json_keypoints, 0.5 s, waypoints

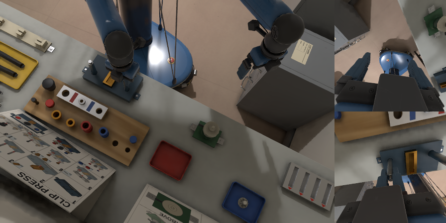R 408 -211 114, 0 0 -100, -75 -66 0, 15. L 553 186 203, 0 0 -100, 0 -100 0, 94. Base. Camera 812 -277 1011, -26 17 -95, 36 93 7
{"right": {"points": [407.8, -210.9, 234.5, 421.0, -199.3, 114.5, 394.5, -222.7, 114.5]}, "left": {"points": [553.3, 186.4, 323.4, 553.2, 129.4, 203.4, 553.2, 243.4, 203.4]}, "base": [0.0, 0.0, 0.000]}

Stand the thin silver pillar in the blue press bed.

{"right": {"points": [408.2, -210.9, 216.5, 418.9, -201.7, 96.5, 397.6, -220.5, 96.6]}, "left": {"points": [553.4, 186.5, 323.3, 553.4, 129.5, 203.3, 553.4, 243.5, 203.3]}, "base": [0.1, 0.0, 0.000]}
